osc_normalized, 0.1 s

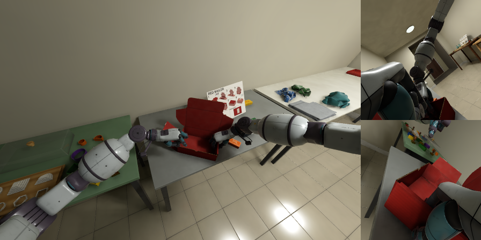R 658 -252 811, 5 8 -99, 10 99 9, 3, tips 25 43 154, 31 69 153, 9 66 147. L 565 -22 967, 14 -61 -78, -9 78 -62, 0, tips 29 -54 100, 26 -59 154, 8 -54 93. Base. Head 0 42. Camera 157 0 1516, 74 0 -67, 0 -100 0

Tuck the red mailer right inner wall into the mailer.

[0.024, -0.014, -0.003, 0.001, 0.011, 0.051, 1.00, 0.000, 0.000, 0.000, 0.000, 0.000, 0.000, 0.000, 0.000, 0.000, 0.013, 0.098, 0.007, 0.009, 0.011, 0.047, 1.00, 0.000, 0.000, 0.000, 0.000, 0.000, 0.000, 0.000, 0.000, 0.000, 0.000, 0.000, 0.000, 0.000, 0.000]
